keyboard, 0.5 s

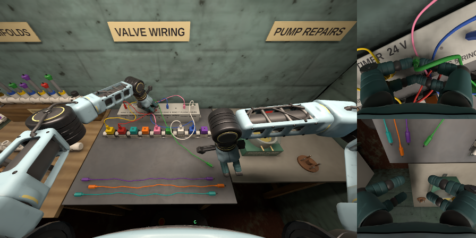R 184 436 180, 34 94 0, 0 0 100, 37, tips 19 -27 111, 19 27 111, -19 27 111, -19 -27 111. L -178 516 534, 11 96 27, 91 2 -42, 5, tips 19 10 105, 19 -11 106, -19 -4 106, -19 4 106. Base. Head 0 49. Camera 591, 0 75 66, 100 0 0

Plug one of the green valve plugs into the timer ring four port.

R> w1 L> r12 w1 x5
